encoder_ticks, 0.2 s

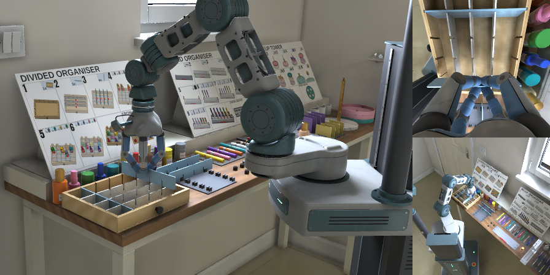R joints -27 68 26 108 0 48 51, 490 -165 85, -3 3 -100, -2 -100 -3, 5, tips 0 -12 157, 13 0 157, 0 12 157, -12 0 157. Torso joints 589. Base. Camera 512 1222 589, -13 -95 -29, -99 12 5
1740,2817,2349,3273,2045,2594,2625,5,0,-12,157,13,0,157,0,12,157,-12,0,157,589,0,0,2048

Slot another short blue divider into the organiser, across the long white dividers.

1740,2818,2357,3276,2044,2583,2625,0,0,-5,153,1,0,150,0,1,151,-1,0,151,589,0,0,2048
